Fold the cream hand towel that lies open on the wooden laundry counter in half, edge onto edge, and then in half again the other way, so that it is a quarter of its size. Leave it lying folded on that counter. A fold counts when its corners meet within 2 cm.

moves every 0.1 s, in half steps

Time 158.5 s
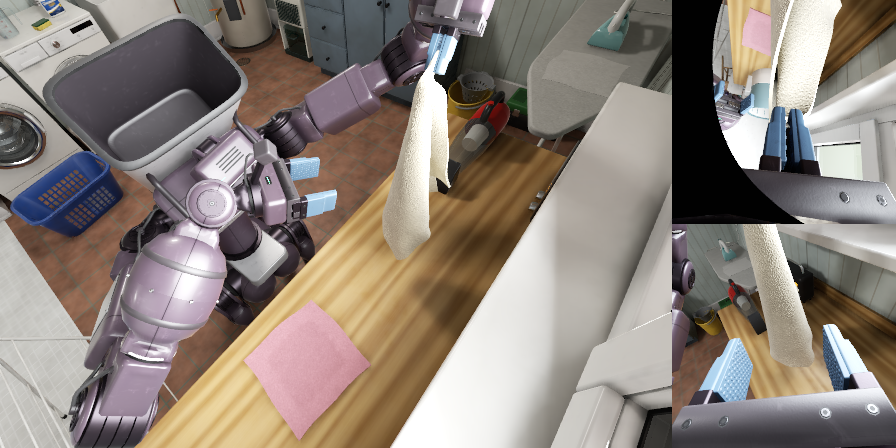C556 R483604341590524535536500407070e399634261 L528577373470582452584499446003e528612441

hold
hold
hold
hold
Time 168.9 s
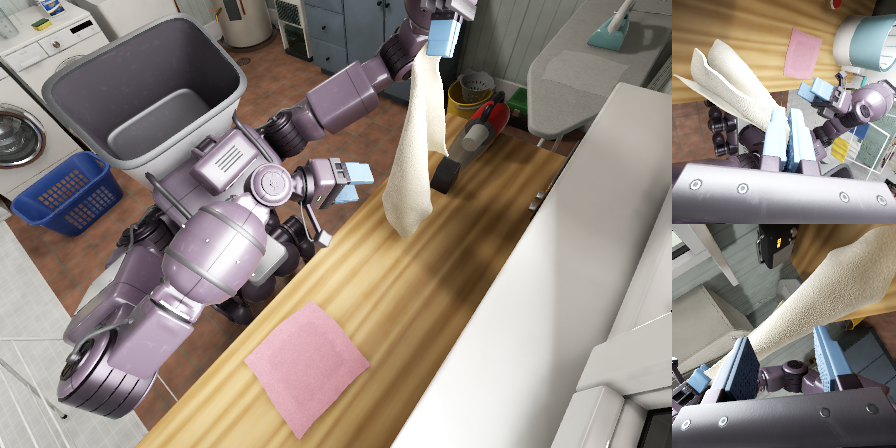C556 R498621354585540533454588511055e406616271 L533579387479581445439445443003e529617454

R501500498500502500500
hold
R500500500
hold
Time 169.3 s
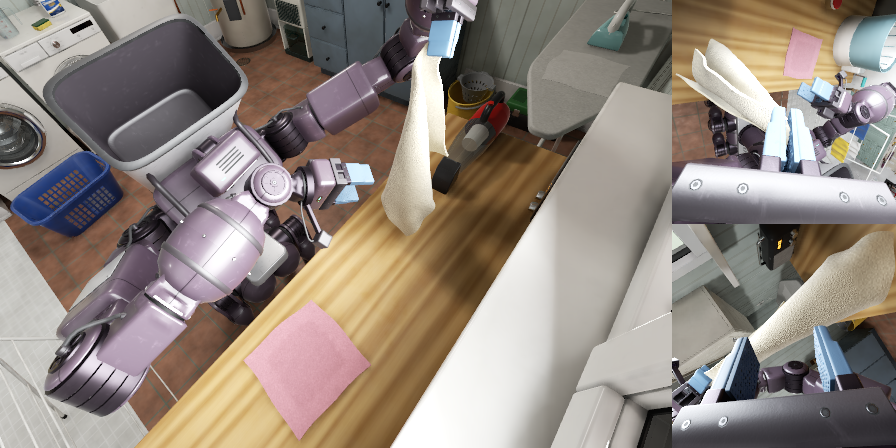C556 R498621354586540532454588512055e404613272 L533579387479581445439445443003e529618454

hold
hold
hold
hold
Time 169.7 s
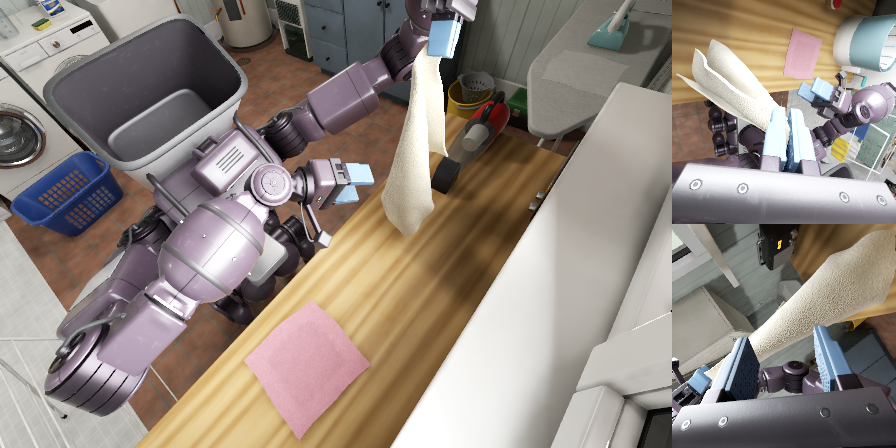C556 R498621354586540532454588512055e404613272 L533579387479581445439445443003e529618454

hold
hold
hold
hold
hold
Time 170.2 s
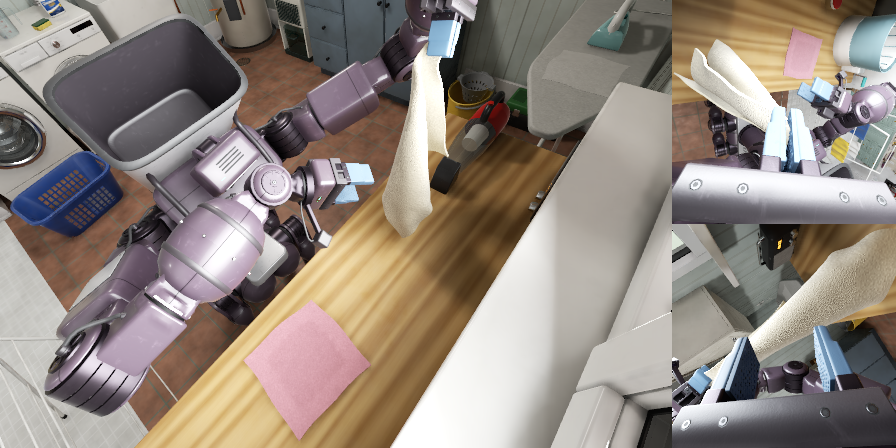C556 R498621354586540532454588512055e404613272 L533579387479581445439445443003e529618454

hold
hold
hold
hold
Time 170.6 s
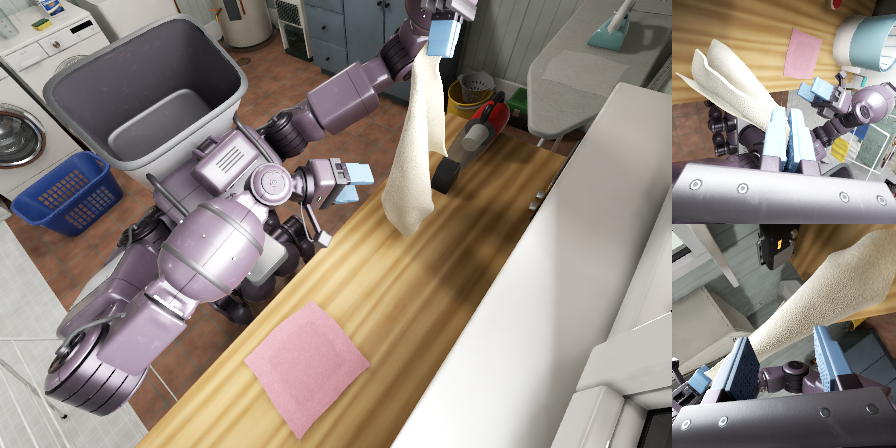C556 R498621354586540532454588511055e404613272 L533579387479581445439445443003e529618454

hold
hold
hold
R502504501503502502500 L504496498498502493500
